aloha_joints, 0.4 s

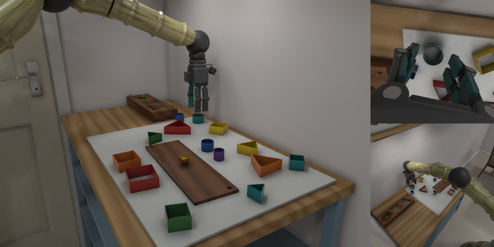R joints 129 7 -29 65 20 -67 9, 884 -530 76, 0 0 -100, -66 -75 0, 59. Torso joints 455. Base. Camera -42 -1012 358, 82 48 -32, 50 -87 -2
[2.252, 0.115, -0.508, 1.141, 0.348, -1.170, 0.161, 0.53, 0.455, 0.000, 0.000, 0.000]

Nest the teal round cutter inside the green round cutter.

[2.238, 0.121, -0.502, 1.153, 0.350, -1.142, 0.156, 0.53, 0.455, 0.000, 0.000, 0.000]
